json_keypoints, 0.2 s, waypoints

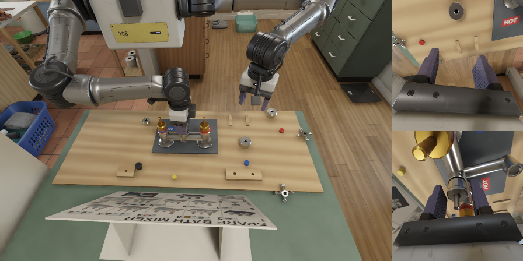R 385 166 971, 0 0 -100, -99 11 0, 44. L 352 399 1049, 0 0 -100, -43 -90 0, 60. Base. Camera 816 253 1485, -62 -6 -78, -4 100 -5
{"right": {"points": [384.4, 166.3, 1091.5, 416.6, 162.8, 971.6, 353.2, 169.6, 971.4]}, "left": {"points": [351.9, 398.2, 1169.2, 334.7, 362.3, 1049.1, 369.0, 435.1, 1049.4]}, "base": [0.0, 0.0, 0.000]}

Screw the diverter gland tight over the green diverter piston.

{"right": {"points": [384.4, 166.1, 1091.5, 415.0, 176.5, 971.6, 354.8, 155.8, 971.4]}, "left": {"points": [352.1, 398.1, 1169.0, 334.8, 362.2, 1048.8, 369.1, 435.0, 1049.1]}, "base": [-0.1, 0.0, 0.000]}
